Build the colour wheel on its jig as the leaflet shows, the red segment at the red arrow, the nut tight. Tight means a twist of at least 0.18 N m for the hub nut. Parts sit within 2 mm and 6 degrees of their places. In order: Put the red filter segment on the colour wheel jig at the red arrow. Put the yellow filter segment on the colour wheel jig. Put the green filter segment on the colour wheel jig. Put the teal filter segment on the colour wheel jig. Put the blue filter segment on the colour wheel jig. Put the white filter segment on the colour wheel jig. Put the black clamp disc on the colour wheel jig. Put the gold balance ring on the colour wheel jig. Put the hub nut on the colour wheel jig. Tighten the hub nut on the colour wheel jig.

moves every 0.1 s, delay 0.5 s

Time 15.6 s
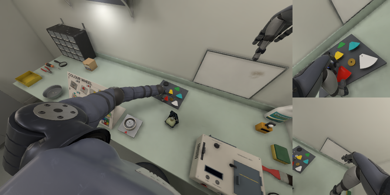C553 R594550339500600500556500583096t515488623i521606624m504606625r487607622l472604602e613536253 L540686389507600498447502415026t516481606i516424608m506456567r490459559l479460553e461605331 E534553

Lt500497500i500503500
Lt500499500i500501500
Lt500501500i500499501
Lt499502500i500497500
Lt499504501i499496502
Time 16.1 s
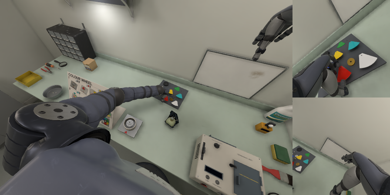C553 R594550339500600500556500583096t515488623i521606624m504606625r487607622l472604602e613536253 L540687389507600498447502415026t516482607i516425607m506456567r490459559l479460553e461606330 E534553

Lt499504502i499496502
Lm500500503r500500502l500500502
Lm500500505r500502503l500500503
Lm500500506r500502503
Lr500502503l500500503
